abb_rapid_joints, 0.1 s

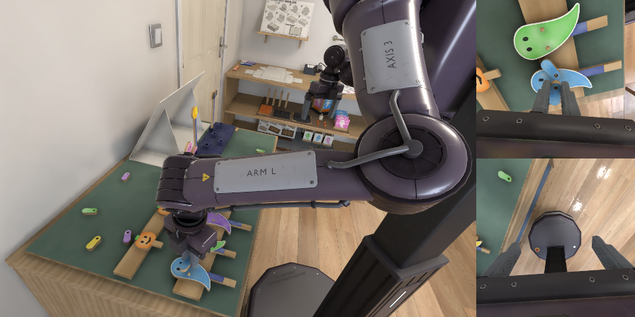R joints 0 0 -32 114 1 -114 31, 374 -36 1039, 0 0 -100, 0 -100 0, 110. L joints -56 12 50 97 -63 -37 -32, 29 498 862, 0 0 -100, -80 -60 1, 15. Torso joints 922. Base. Camera -296 553 1383, 75 -33 -57, -33 -94 11
T_ROB_R: MoveAbsJ [0.0,0.3,-31.9,113.9,0.7,-113.8,31.2], vmax, fine, tool0;
T_ROB_R: g_MoveTo 110.0;
T_ROB_L: MoveAbsJ [-56.0,11.7,50.5,97.1,-62.8,-36.8,-31.6], vmax, fine, tool0;
T_ROB_L: g_MoveTo 15.5;
Set_torso [921.6];
Set_base [0.0,0.0,0.0];

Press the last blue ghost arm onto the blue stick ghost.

T_ROB_R: MoveAbsJ [0.1,0.3,-31.9,114.0,0.7,-114.0,31.3], vmax, fine, tool0;
T_ROB_L: MoveAbsJ [-54.9,10.7,51.9,93.9,-62.0,-36.4,-40.6], vmax, fine, tool0;
T_ROB_L: g_MoveTo 0.5;
Set_torso [920.4];
Set_base [0.0,0.1,0.0];
